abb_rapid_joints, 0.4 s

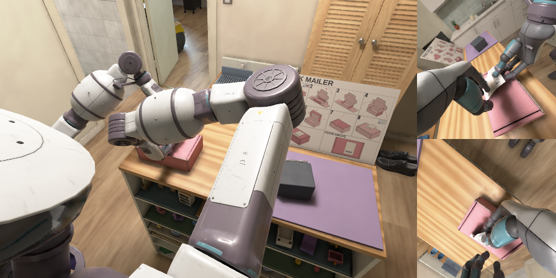R joints 129 6 -110 113 62 -83 -72, 654 148 1014, 95 0 -30, -30 -11 -95, 0, tips 22 50 153, 30 67 154, 6 65 154. L joints 79 40 -33 96 89 -98 -45, 716 210 1035, 1 5 -100, -3 100 5, 25, tips 22 -36 154, 30 -80 155, 6 -81 155. Torso joints 451. Base. Camera 78 -266 1649, 67 29 -68, 38 -93 -3
T_ROB_R: MoveAbsJ [129.1,5.8,-109.7,112.6,62.1,-83.4,-72.2], vmax, fine, tool0;
T_ROB_R: g_MoveTo 0.0;
T_ROB_R: Set_thumb [22.0,50.1,153.1];
T_ROB_R: Set_index [30.1,67.2,154.4];
T_ROB_R: Set_middle [6.0,65.0,153.7];
T_ROB_L: MoveAbsJ [79.3,39.8,-32.5,95.7,88.8,-98.0,-45.3], vmax, fine, tool0;
T_ROB_L: g_MoveTo 24.6;
T_ROB_L: Set_thumb [21.6,-35.6,153.6];
T_ROB_L: Set_index [29.9,-80.5,154.9];
T_ROB_L: Set_middle [6.0,-80.8,154.5];
Set_torso [451.3];
Set_base [0.0,0.0,0.0];

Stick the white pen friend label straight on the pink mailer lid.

T_ROB_R: MoveAbsJ [129.0,5.7,-109.8,112.5,62.0,-83.3,-72.2], vmax, fine, tool0;
T_ROB_R: Set_thumb [22.7,60.5,149.4];
T_ROB_R: Set_index [29.5,62.2,151.9];
T_ROB_R: Set_middle [6.6,60.9,152.2];
T_ROB_L: MoveAbsJ [77.9,37.8,-34.4,96.7,85.9,-95.8,-44.0], vmax, fine, tool0;
T_ROB_L: g_MoveTo 24.8;
T_ROB_L: Set_thumb [21.7,-35.5,153.7];
T_ROB_L: Set_index [29.9,-80.7,154.9];
T_ROB_L: Set_middle [6.1,-81.0,154.6];
Set_base [-0.1,0.0,0.0];
